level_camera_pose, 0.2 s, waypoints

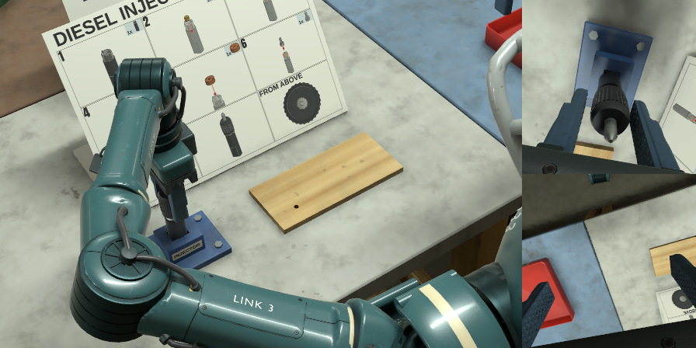R 295 611 886, 0 100 0, -88 0 -47, 110. L -186 868 805, 0 100 0, -52 0 85, 41. Base. Camera 978, -5 71 70, 100 7 0
R574653472500600500412500453110 L453717451500600500448500585041 B500500500

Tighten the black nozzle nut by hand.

hold
